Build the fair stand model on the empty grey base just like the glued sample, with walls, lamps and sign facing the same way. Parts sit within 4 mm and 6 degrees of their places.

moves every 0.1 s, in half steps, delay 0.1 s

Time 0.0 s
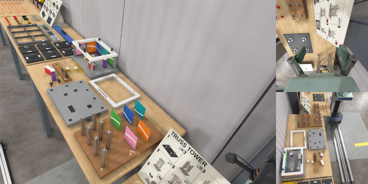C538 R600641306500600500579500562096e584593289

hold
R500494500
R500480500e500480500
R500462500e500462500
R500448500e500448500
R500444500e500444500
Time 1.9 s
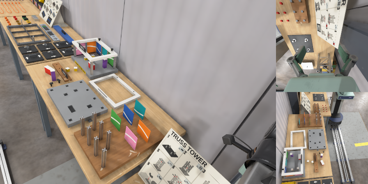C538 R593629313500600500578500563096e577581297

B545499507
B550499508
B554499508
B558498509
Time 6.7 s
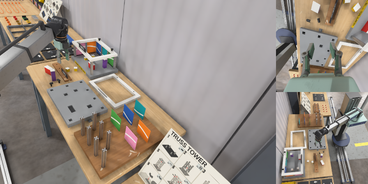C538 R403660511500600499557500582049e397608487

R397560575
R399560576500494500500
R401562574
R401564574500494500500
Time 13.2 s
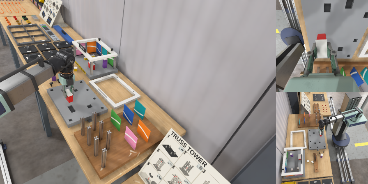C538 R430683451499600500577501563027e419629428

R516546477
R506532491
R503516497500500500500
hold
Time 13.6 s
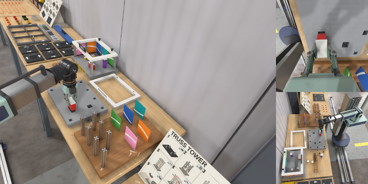C538 R433690446500600499579501562027e420635425

hold
hold
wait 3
R495498503
R493498504
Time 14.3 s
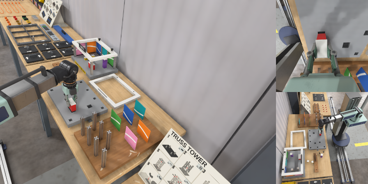C538 R433690446499600500578501562027e421635425

R495498505
R497498503
hold
hold
hold
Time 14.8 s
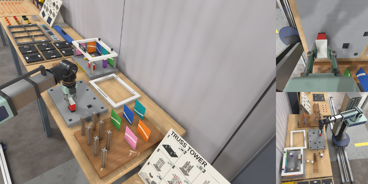C538 R432690447499600500578501562027e420634426

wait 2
R500506498
R503512497500502500500
R503516497
R502516499
R500514500
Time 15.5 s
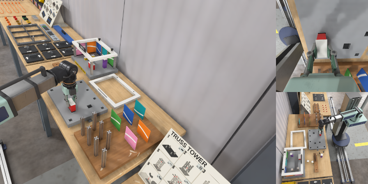C538 R433692447499600500579501561027e420636426

R500514500
R500510500
hold
hold
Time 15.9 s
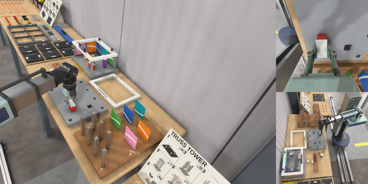C538 R433694447499600500579501561027e420638426

hold
hold
R500502500500500500522
hold
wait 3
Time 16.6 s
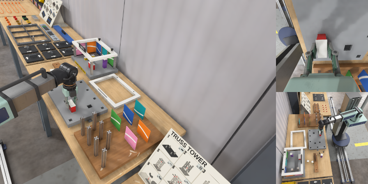C538 R433694447500600499579501561043e420638426

hold
R500482500
R500448502
R494428515500498500496
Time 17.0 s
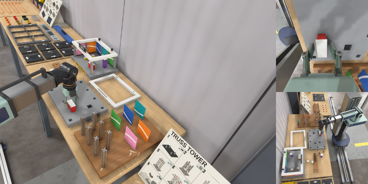C538 R433691447499600500579501561049e420636426

R487428536500496500500
R478452565500494500500
R468478595500492500500
R461498616500490500500
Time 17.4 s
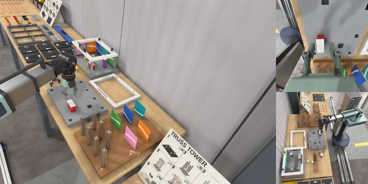C538 R429681456500600500577500564045e418627435

R456506625500488500500
R456508627500488500500
R456510627500488500500
R456510627502488500500
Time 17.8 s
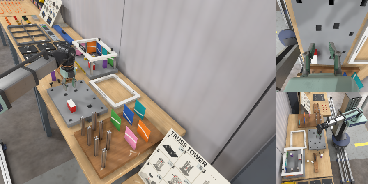C538 R423682475500600499573501568045e413628450

R456510627502488500500
R456508627502488500500
R456508629500488500500
R456508627500488500500
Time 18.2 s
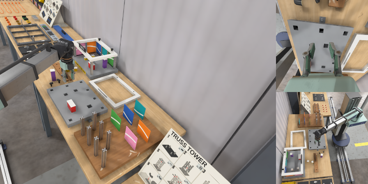C538 R415684497500600499568500573045e408629471

R454508627502488500500
R456508627502488500500
R456510627502488500500
R456510627500488500500
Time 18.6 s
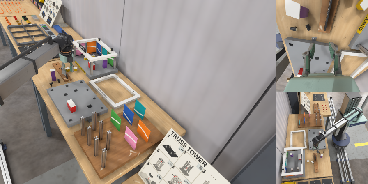C538 R406686522500600500562500579045e400630498

R456510627500488500500
R456510625502488500500
R458516619502488500500
R465528599502490500500
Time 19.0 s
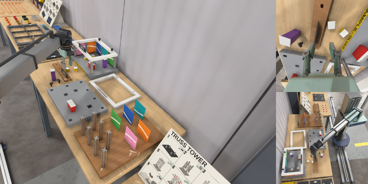C538 R400687541500600500556500583045e395631515

R475544568
R488548538
R496540516500498500500
R499524506
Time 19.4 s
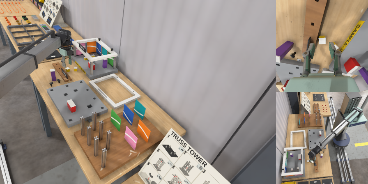C538 R395695553500600500553500585045e391639529

hold
R500504500
hold
hold
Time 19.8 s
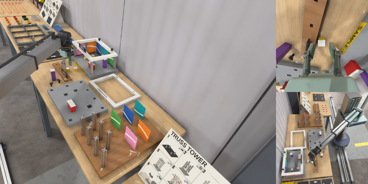C538 R395697553500600500553500585045e391640529

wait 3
R498508500
R496518499500502500500
R496524499
R498522500
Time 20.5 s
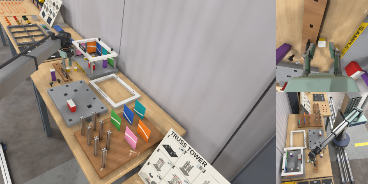C538 R395699553500600500554500584045e391642529

R500518500
R500512500
R500508500
hold
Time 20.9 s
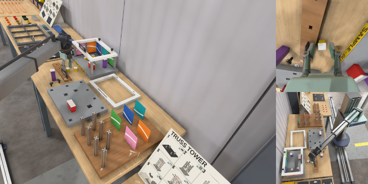C538 R395701553500600500554500584045e390644529

R500500500500500500470
hold
hold
hold
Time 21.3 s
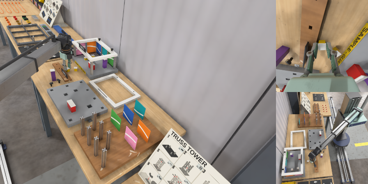C538 R395701553500600500554500584024e390644529

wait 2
R500498500
R500492500
R500482500
R500472500
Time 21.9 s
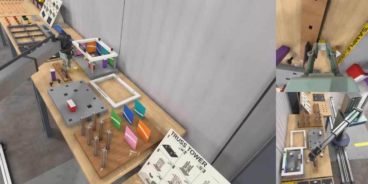C538 R395701553500600500554500584024e391644529

R500468500
R500470500
R500478500
hold
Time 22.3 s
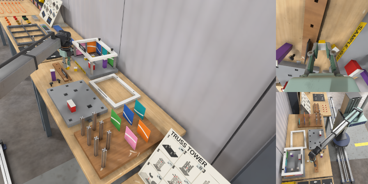C538 R395696553500600500554500584024e390640529

hold
R500498500
hold
hold
R507478489500502500500
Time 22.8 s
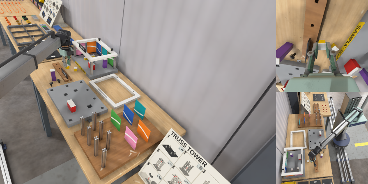C538 R395694553500600500554500584024e391638529

R515458473500504500500
R529452443500508500500
R541466417500512500500
R550482399500516500500
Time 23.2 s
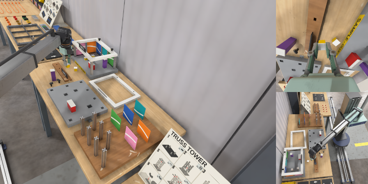C538 R398688547500600500556500583024e392633525

R556490390500518500500
R555494386500518500500
R557494386500518500500
R557494386500518500500
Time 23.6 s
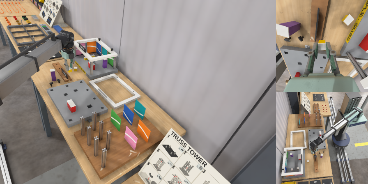C538 R408687529500600500565500576024e400631507

R560494385498518500500
R558496384498518500500
R557496386498518500500
R554500392500516500500
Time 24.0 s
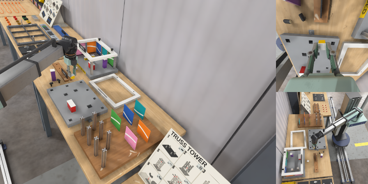C538 R418685509500600500572500569024e409630487

R549508401500516500500
R539524425500512500500
R525538450498508500500
R512538476
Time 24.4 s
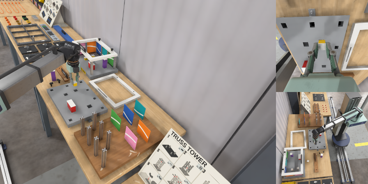C538 R426688493500600500578500562024e416631470

R504528491
hold
R500506500
R500502500
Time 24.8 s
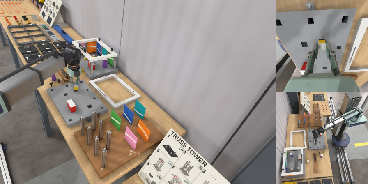C538 R427692491500600499579500562024e417636468

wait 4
R500506498
R500512498
R500516498
R500516500
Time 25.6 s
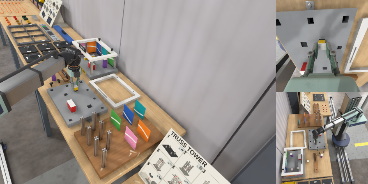C538 R427693490500600499579500562024e417637468

R500516500
R500514500
hold
R500504500
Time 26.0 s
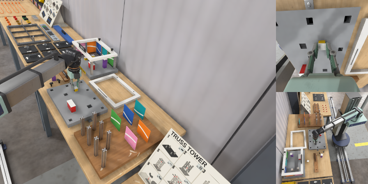C538 R427696490500600499579500562024e417639468

hold
hold
R500504500500500500521
hold
hold
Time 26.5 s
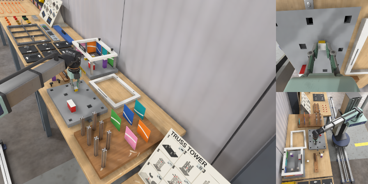C538 R427696490500600500579500562030e417640468

hold
R498482501
R493454504500502500500
R476434515500504500504
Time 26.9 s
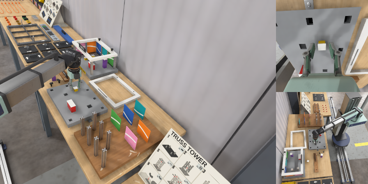C538 R427695491500600500579500562045e417640468

R451434531500508500500
R424446549500512500500
R406460561500514500500
R397466567500514500500
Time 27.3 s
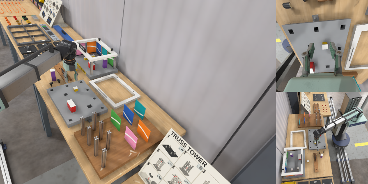C538 R418684496500600500582500557049e411630472

R394470570500516500500
R392470570500516500500
R392472570502516500500
R397476567502516500500
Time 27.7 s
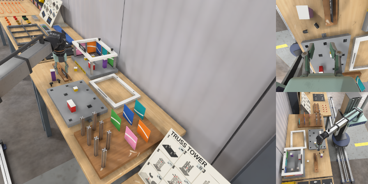C538 R399679508501600500587500550049e395625483

R404482563501514502500
R421500551500512502500
R446524536
R468538519500504500500
